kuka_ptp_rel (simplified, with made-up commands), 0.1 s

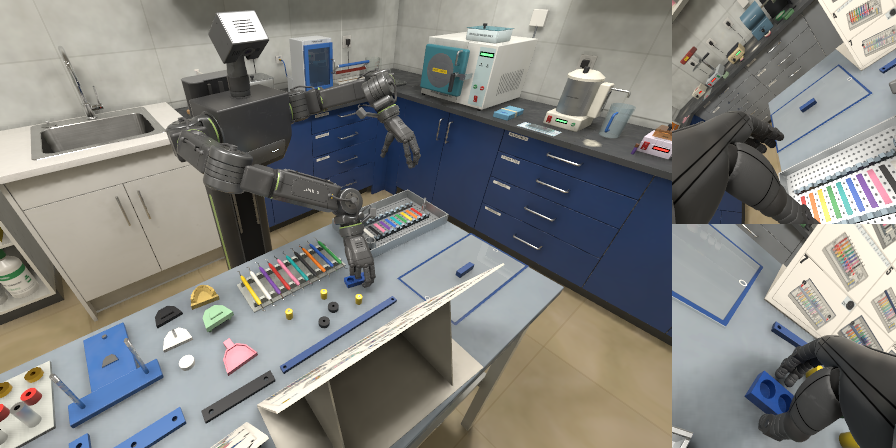R joints 98 14 -120 77 64 -66 100, 639 -84 17, 0 -1 -100, 90 -43 0, 39, tips 13 14 104, 20 65 106, 5 65 106, -8 34 56, -18 33 50. L joints 109 51 -90 110 74 -81 61, 539 181 228, 0 0 -100, -100 0 0, 81, tips 13 10 103, 18 -89 104, 3 -90 105, -11 -90 102, -24 -88 86. Torso joints 681. Base. Camera 1005 -582 647, -55 59 -60, 73 68 0

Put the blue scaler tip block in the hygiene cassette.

R: PTP_REL {A1 0.02, A2 -0.01, A3 0.01, A4 0.12, A5 -0.03, A6 -0.08, A7 0.11}
R: GRIP(28.9)
R: SET_index({index_x 0.0, index_y -1.7, index_z 0.0})
R: SET_middle({middle_x 0.0, middle_y -1.3, middle_z 0.0})
